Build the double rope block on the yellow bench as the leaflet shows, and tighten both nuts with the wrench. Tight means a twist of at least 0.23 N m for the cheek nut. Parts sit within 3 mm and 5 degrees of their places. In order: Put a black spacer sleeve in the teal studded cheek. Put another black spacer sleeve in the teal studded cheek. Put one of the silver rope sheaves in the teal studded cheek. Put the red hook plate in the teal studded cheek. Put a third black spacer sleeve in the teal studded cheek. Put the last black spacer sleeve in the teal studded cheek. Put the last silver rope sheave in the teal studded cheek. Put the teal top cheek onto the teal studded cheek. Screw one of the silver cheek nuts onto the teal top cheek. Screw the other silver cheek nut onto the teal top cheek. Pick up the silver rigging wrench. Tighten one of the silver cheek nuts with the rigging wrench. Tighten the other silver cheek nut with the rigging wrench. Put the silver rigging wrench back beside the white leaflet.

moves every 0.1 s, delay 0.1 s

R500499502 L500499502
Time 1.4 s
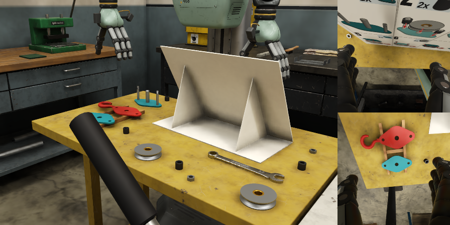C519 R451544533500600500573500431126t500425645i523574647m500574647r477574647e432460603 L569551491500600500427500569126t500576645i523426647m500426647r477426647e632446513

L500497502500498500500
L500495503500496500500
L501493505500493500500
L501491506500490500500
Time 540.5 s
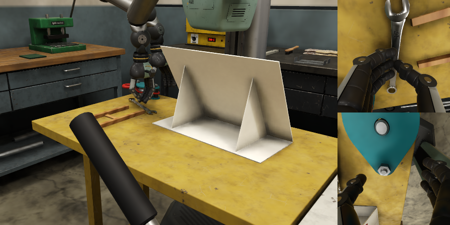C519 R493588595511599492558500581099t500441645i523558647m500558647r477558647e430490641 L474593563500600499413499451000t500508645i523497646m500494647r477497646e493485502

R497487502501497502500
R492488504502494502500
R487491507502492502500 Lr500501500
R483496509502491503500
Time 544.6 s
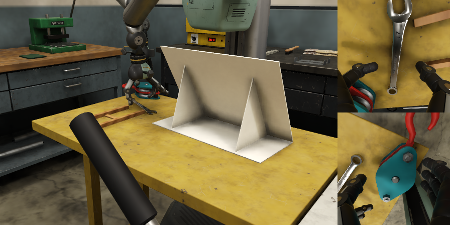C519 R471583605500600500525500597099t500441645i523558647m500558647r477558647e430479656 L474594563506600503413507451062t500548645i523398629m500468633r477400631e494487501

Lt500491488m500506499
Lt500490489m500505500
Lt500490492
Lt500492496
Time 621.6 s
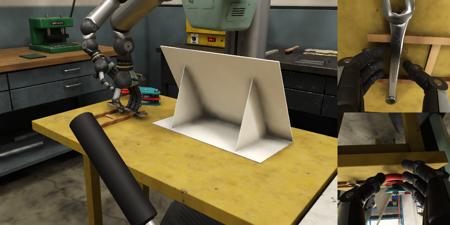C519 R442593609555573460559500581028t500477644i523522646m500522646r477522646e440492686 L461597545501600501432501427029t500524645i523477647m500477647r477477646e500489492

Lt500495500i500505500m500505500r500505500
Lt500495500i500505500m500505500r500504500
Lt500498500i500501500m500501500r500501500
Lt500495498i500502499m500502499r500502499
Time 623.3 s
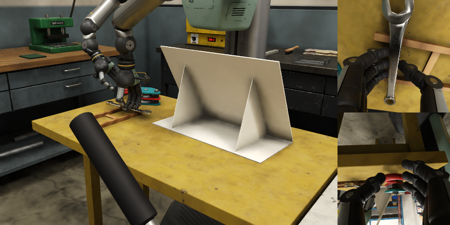C519 R442593609555573460559500581028t500477644i523522646m500522646r477522646e440491686 L463596544501600502446502416013t500516644i523485646m500485646r477485646e501489491

L504499499500487500500
L504500499500487500500
L505501499500488500500
L504501499500492500500
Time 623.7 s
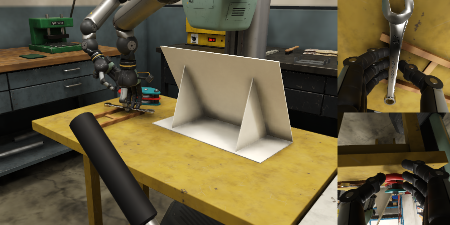C519 R442593609555573460559500581028t500477644i523522646m500522646r477522646e440491686 L464597544500600501464502407013t500516644i523485646m500485646r477485646e502491489

L503501499500496500500
L502501500500498500500
hold
hold
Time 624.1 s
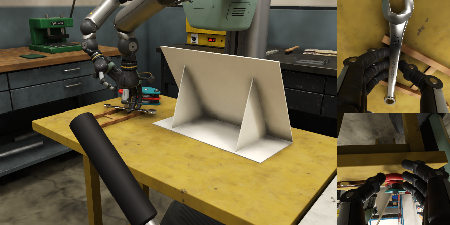C519 R442593609555573460559500581028t500477644i523522646m500522646r477522646e440491686 L465597544500600502470502405013t500516644i523485646m500485646r477485646e503492489

hold
Lt500495498i500503499m500503499r500503499
Lt500501500i500501500m500501500r500501500
Li500499500m500499500r500499500
hold
Lt500500499i500498500m500498500r500498500
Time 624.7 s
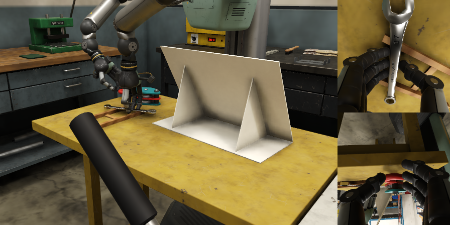C519 R442593609555573460559500581028t500477644i523522646m500522646r477522646e440491686 L465597544500600501470502405016t500518644i523484646m500484646r477484646e503492489

Lt500501500i500498500m500498500
Lt500504500i500496500m500496500r500496500
Lt500504500i500496500
Lt500504500m500497500
Lt500503500i500498500m500498500r500498500
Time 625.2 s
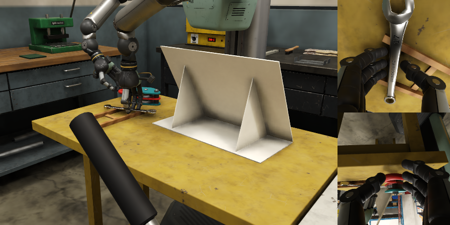C519 R442593609555573460559500581028t500477644i523522646m500522646r477522646e440491686 L465597544500600501470502405023t500521644i523480646m500480646r477480646e503492489

L501498499i500498500m500498500
L501496499r500498500
L501493500t500502500
L499490501500502500500t500501501r500499501
L496490503500505501500
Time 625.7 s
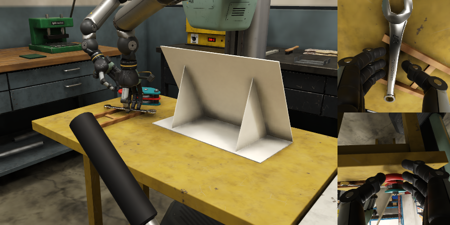C519 R442593609555573460559500581028t500477644i523522646m500522646r477522646e440491686 L464596544500600501470501405027t500523644i523478646m500478646r477478646e503491489

L493492504499509501500
L491494504499511500500
L491495503499511500500
L494497502499515501500
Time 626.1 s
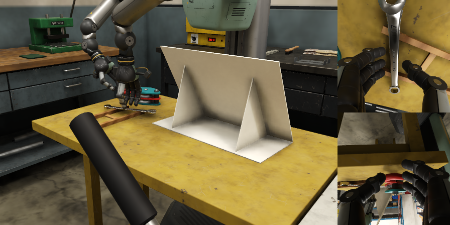C519 R442593609555573460559500581028t500477644i523522646m500522646r477522646e440491686 L461593546500600500458500409028t500524645i523478646m500478646r477478647e500488491

L498498501500521501500e495491506
L500499500500529500500
L502499499500536500500
L501499499500542500500
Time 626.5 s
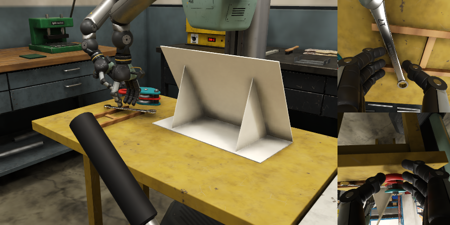C519 R442593608555573460559500581028t500477644i523522646m500522646r477522646e440491686 L459592546500600500431500427028t500524645i523478646m500478646r477478647e498485494

L501499499500545500500
L502499499500545501500
L502499500500546501500e496485508
L501499500500547500500
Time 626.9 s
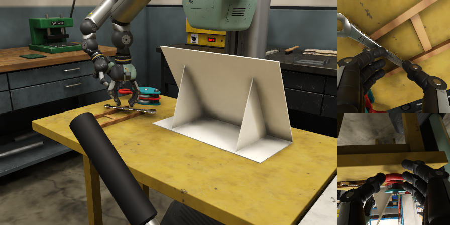C519 R442593609555573460559500581028t500477644i523522646m500522646r477522646e440491686 L459592546499600500401499485028t500524645i523478646m500478646r477478647e497480495

R501498500 L501499499500546500500
L501499499500545500500
L502499499500546500500
L502499499500547500500
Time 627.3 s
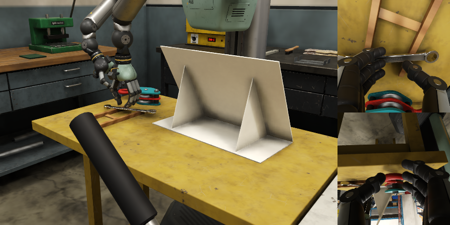C519 R442592609555573460559500581028t500477644i523522646m500522646r477522646e440492686 L459592546500600500415500553028t500524645i523478646m500478646r477478647e496473499

L502499500500547501500
L501498500500545501500e498494505
L502499500500544500500
L501500499500539500500e500503499
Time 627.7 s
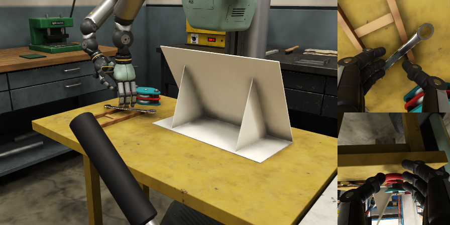C519 R442592609555573460559500581028t500477644i523522646m500522646r477522646e440491686 L460592545499600500470500595028t500524645i523478646m500478646r477478647e495469502

L501499499500532500500
L501499499500526500500
L501499500500519500500
L501499501500512500500
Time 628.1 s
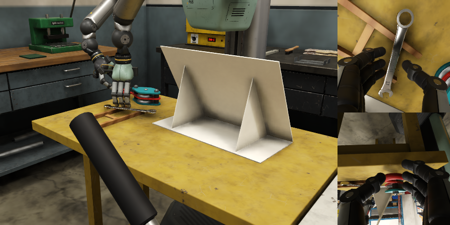C519 R442592608555573460559500581028t500477644i523522646m500522646r477522646e440491686 L459592545500600500521500598028t500524645i523478646m500478646r477478647e495468503

L501499500
hold
hold
hold
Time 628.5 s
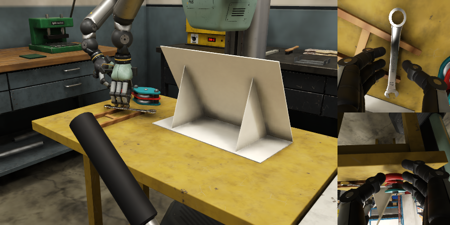C519 R442593609555573460559500581028t500477644i523522646m500522646r477522646e440491686 L459592545500600500531500595028t500524645i523478646m500478646r477478647e494467504

L502502500
L502504500
L502507499499500501500e499510499
L502508499
L502508499e499514497
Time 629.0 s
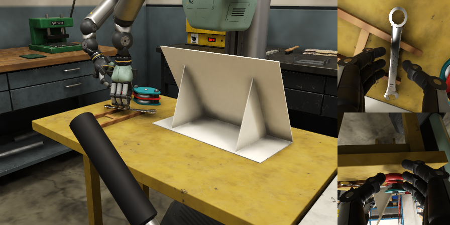C519 R442593609555573460559500581028t500477644i523522646m500522646r477522646e440492686 L459594545499600500531500595028t500524645i523478646m500478646r477478647e494469503

L501506499
L502505499499500500500e499509500
L502503500
hold
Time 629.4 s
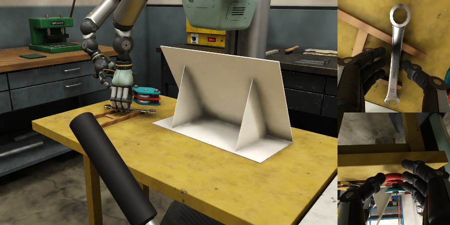C519 R442593608555573460559500581028t500477644i523522646m500522646r477522646e440491685 L460597545499600499531501595028t500524645i523478646m500478646r477478647e494474502

hold
hold
Lt500498500i500501501m500501501r500502500
Lt500494500i500504501m500504501r500506500
Li500505500m500504500
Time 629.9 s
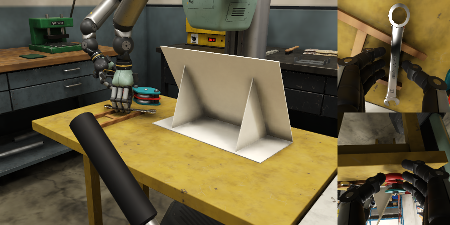C519 R442592609555573460559500581028t500477644i523522646m500522646r477522646e440491686 L460597545499600499532502595027t500523645i523478647m500478647r477478647e494474503

Lt500495500i500506500m500506500r500506500
Lt500495500i500506500m500506500r500505500
Lt500497499i500502499m500502499r500502499
Lt500493498i500504499m500503499r500504499
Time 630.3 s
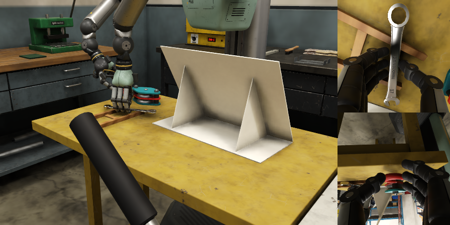C519 R442593609555573460559500581028t500477644i523522646m500522646r477522646e440491686 L460597545499600499532502595016t500518645i523484647m500484647r477484647e494474503

Lt500489496i500505498m500504498r500506498
Lt500487495i500506498m500506498r500507498
Li500507497m500507498r500508497
Lt500488495
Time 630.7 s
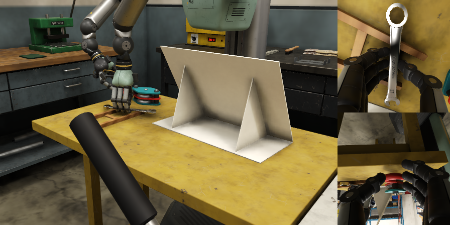C519 R442593609555573460559500581028t500477644i523522646m500522646r477522646e440491686 L460597545499600499532502595013t500515645i523485647m500485646r477485647e494474503

hold
Li500507498
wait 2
L501497499
L501496499
L501495500
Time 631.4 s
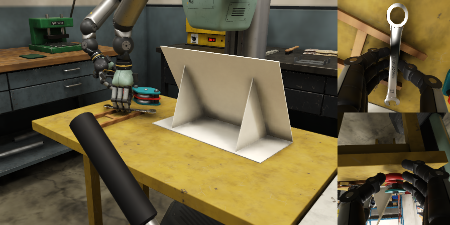C519 R442593609555573460559500581028t500477644i523522646m500522646r477522646e440491686 L459597545499600499532502595013t500516645i523485646m500485646r477485647e494474503

L502494500
L502494499
L502495499
L502496500
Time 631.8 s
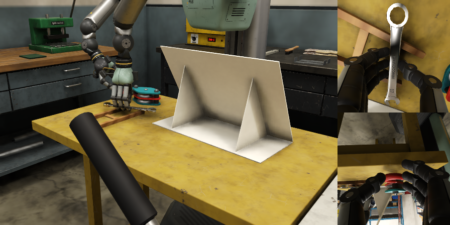C519 R442593609555573460559500581028t500477644i523522646m500522646r477522646e440491686 L460595545499600499532502595013t500516645i523485646m500485646r477485647e494472502

hold
L501498500
hold
hold
L502498500500498500500
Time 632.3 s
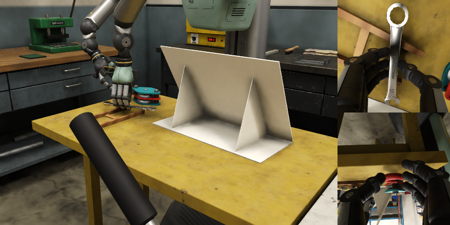C519 R442593609555573460559500581028t500477644i523522646m500522646r477522646e440491686 L460594545499600499531502595013t500516645i523485646m500485646r477485647e494472502

L502496500500495500500
L502493500500491500500
L502491500500489500500
L502490500500486500500
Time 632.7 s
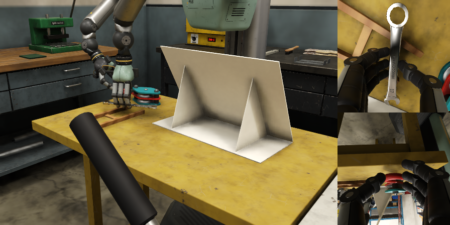C519 R442593609555573460559500581028t500477644i523522646m500522646r477522646e440491686 L460592545499600499522501598013t500516645i523485646m500485646r477485647e495471501

L502489500500484500500
L502488500500483499500
L502488501500482499500
L502490502500482500500
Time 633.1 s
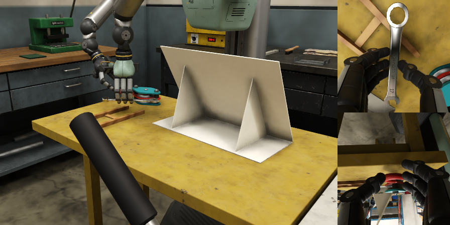C519 R442593609555573460559500581028t500477644i523522646m500522646r477522646e440491686 L460588545501600499498501600013t500516645i523485646m500485646r477485647e496470499

L503492502500483500500
L504494502500483500500
L504495503500483500500
L504496503500483499500
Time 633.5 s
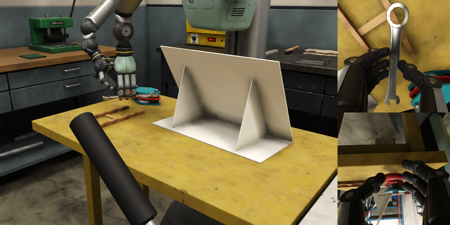C519 R442593609555573460559500581028t500477644i523522646m500522646r477522646e440491686 L461585546501600499471501596013t500516645i523485646m500485646r477485647e497471498

L504497503500483499500
L504497504500483500500
L506497504500483500500
L506497504501482500500
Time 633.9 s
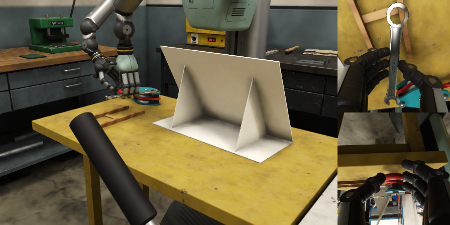C519 R442593609555573460559500581028t500477644i523522646m500522646r477522646e440491686 L462584548502600499447502585013t500516645i523485646m500485646r477485647e497472497

L505498504501482500500
L505499504500483500500
L504498504500483500500
L505498504500483500500
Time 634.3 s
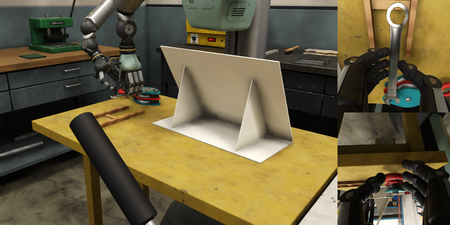C519 R442592609555573460559500581028t500477644i523522646m500522646r477522646e440491686 L464583550502600500426501567013t500516645i523485646m500485646r477485647e497475496

L505499504500483500500
L505499504500483500500
L505498504500483500500
L505499504501483500500e500503501
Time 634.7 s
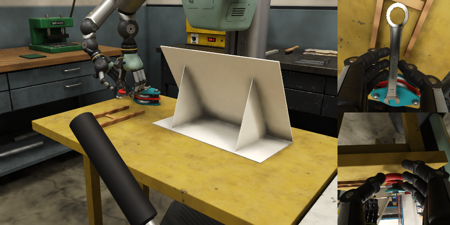C519 R442593609555573460559500581028t500477644i523522646m500522646r477522646e440491686 L466583552502600500411502545013t500516645i523485646m500485646r477485647e497477496

L505500504501483500500
L506501505500483500500
L506501505500483500500
L505501504500485500500
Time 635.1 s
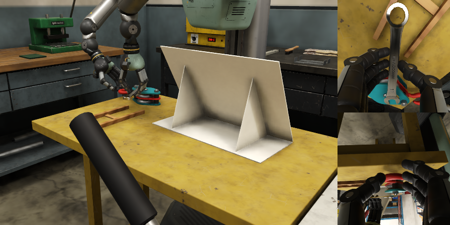C519 R442593609555573460559500581028t500477644i523522646m500522646r477522646e440491685 L467584555502600501402501521013t500516645i523485646m500485646r477485647e497479495

L504502503500488500500
L504501503501491500500
L503500502501493500500
hold
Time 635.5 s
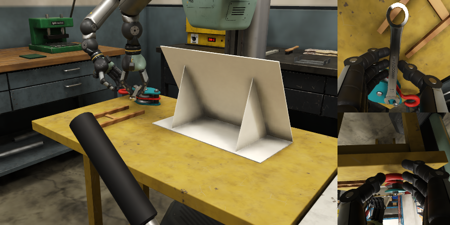C519 R442593609555573460559500581028t500477644i523522646m500522646r477522646e440491685 L469585556502600502400502503013t500516645i523485646m500485646r477485647e497482495

hold
hold
L501500500
L501501501
L501501502
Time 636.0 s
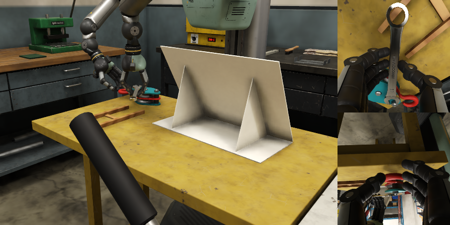C519 R442593609555573460559500581028t500477644i523522646m500522646r477522646e440491685 L469585556502600502400502502013t500516645i523485646m500485646r477485647e497482495

L501501502
L500501502
L500501502
L501501501
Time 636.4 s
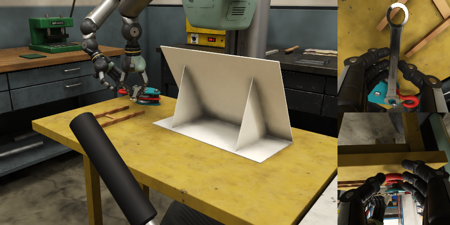C519 R442593609555573460559500581028t500477644i523522646m500522646r477522646e440491685 L468586557502600502400502502013t500516645i523485646m500485646r477485647e497483496

L501501501
L500500501501501501500
hold
L501499499500500500500
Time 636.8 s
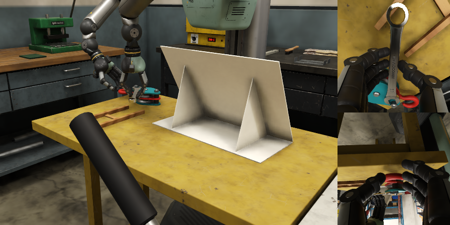C519 R442593609555573460559500581028t500477644i523522646m500522646r477522646e440491685 L468587558501600503400501503013t500516645i523485646m500485646r477485647e497483497

hold
hold
hold
L501499501
L501499502
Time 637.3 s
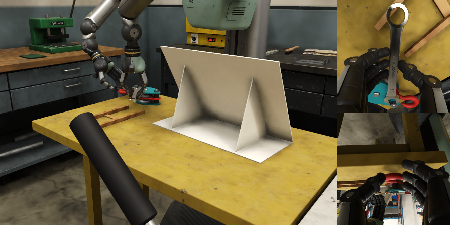C519 R442593609555573460559500581028t500477644i523522646m500522646r477522646e440491685 L468587558501600502400501502013t500516645i523485646m500485646r477485647e497483497

L501499503
L501499503501499500500
L501499503
hold
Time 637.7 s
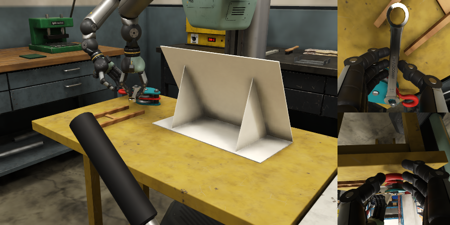C519 R442593609555573460559500581028t500477644i523522646m500522646r477522646e440491685 L467587559502600503400501501013t500516645i523485646m500485646r477485647e496484497

L501499501
hold
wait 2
L502499501
hold
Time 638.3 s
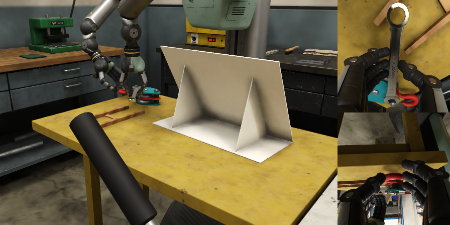C519 R442593609555573460559500581028t500477644i523522646m500522646r477522646e440491685 L467587560502600503400501502013t500516645i523485646m500485646r477485647e496484498

L501499503
L501499504
L501499504
L501499503
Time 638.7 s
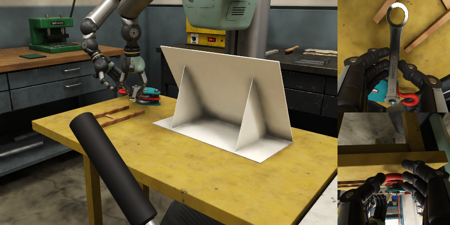C519 R442593609555573460559500581028t500477644i523522646m500522646r477522646e440491685 L467587561502600503400501501013t500516645i523485646m500485646r477485647e495484499

L501499502500500499500
L501499502
L500499502
hold
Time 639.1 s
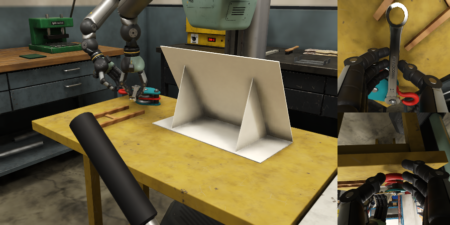C519 R442593609555573460559500581028t500477644i523522646m500522646r477522646e440491685 L467587563503600503400503501013t500516645i523485646m500485646r477486647e495484500

hold
L501498501m500505498r500508497
L500498501501502501500
L498499501501504501500
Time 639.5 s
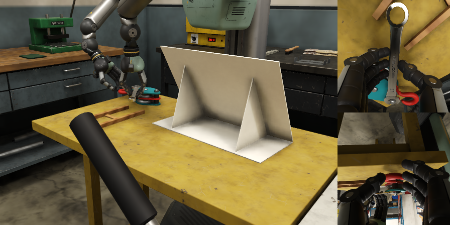C519 R442593608555573460559500581028t500477644i523522646m500522646r477522646e440491685 L467587563502600503400502502013t500516645i523485646m500485646r477485647e494484501

L497499501500504500500
L496498501500504500500
L496498501500505500500
L497498501500505500500
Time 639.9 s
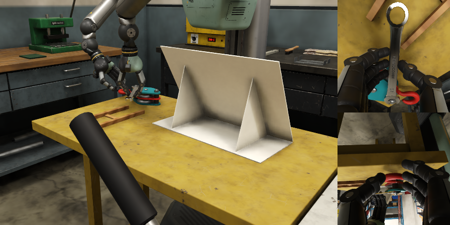C519 R442593609555573460559500581028t500477644i523522646m500522646r477522646e440491685 L465587563502600503400502508013t500516645i523485646m500485646r477485647e494484501

L497498501500504500500
L497499501501503501500
L498499500501503501500
hold
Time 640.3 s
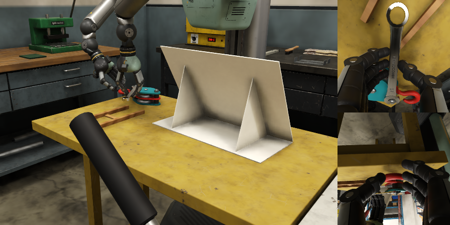C519 R442593609555573460559500581028t500477644i523522646m500522646r477522646e440491685 L463587563502600503401502514013t500516645i523485646m500485646r477485647e493483502

hold
L501499500500500500500
hold
hold
L501498501500501500500
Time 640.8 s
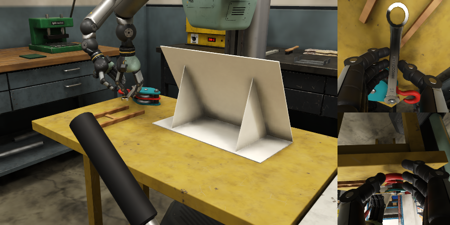C519 R442593609555573460559500581028t500477644i523522646m500522646r477522646e440491685 L463587563503600503401502515013t500516645i523485646m500485646r477485647e493483503

L500498501500502500500
L499499501500503500500
L498499501500503500500
L497498500501504500500
